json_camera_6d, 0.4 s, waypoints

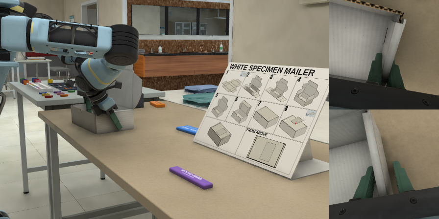R -183 59 1429, 41 80 43, 56 15 -82, 34. L -325 15 1611, 1 98 18, -56 -14 82, 9. Base. Camera 331, 0 -98 -17
{"right": {"position": [-0.183, 0.059, 1.429], "rotation": [0.721, -0.576, 0.384, 0.557, 0.152, -0.817], "gripper": 0.034}, "left": {"position": [-0.325, 0.015, 1.611], "rotation": [-0.830, 0.104, -0.548, -0.558, -0.141, 0.818], "gripper": 0.009}, "base": [0.000, 0.000, 0.000]}

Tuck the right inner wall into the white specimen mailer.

{"right": {"position": [-0.186, 0.051, 1.427], "rotation": [0.708, -0.600, 0.372, 0.553, 0.144, -0.821], "gripper": 0.034}, "left": {"position": [-0.324, 0.015, 1.611], "rotation": [-0.834, 0.103, -0.542, -0.552, -0.141, 0.822], "gripper": 0.007}, "base": [0.000, 0.000, 0.000]}
